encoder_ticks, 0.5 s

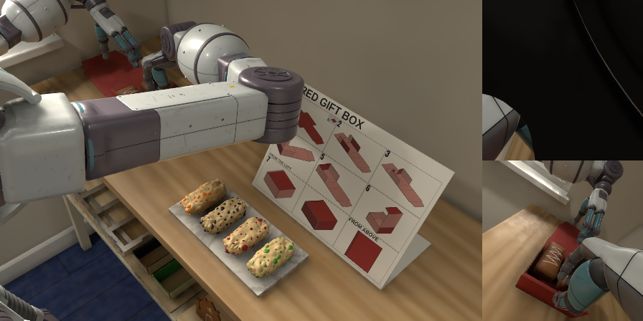R joints 84 21 -96 90 83 -42 -8, 634 166 104, -1 0 -100, 24 97 0, 25, tips 21 36 154, 30 80 155, 6 81 154. L joints 45 41 -19 70 94 -97 -82, 677 383 116, 0 -21 -98, 0 98 -21, 119, tips 22 21 148, 27 -136 150, 5 -112 148. Torso joints 564. Base. Camera -119 -759 938, 56 46 -68, 64 -77 0
3009,2286,954,3071,2987,1566,1959,25,21,36,154,30,80,155,6,81,154,2565,2516,1835,2842,3116,948,1112,119,22,21,148,27,-136,150,5,-112,148,564,0,0,2048

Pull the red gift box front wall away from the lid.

3009,2286,954,3071,2987,1566,1958,24,21,36,153,30,81,154,6,80,154,2565,2516,1835,2842,3116,948,1112,85,21,14,152,22,-130,153,8,-54,95,564,0,0,2048
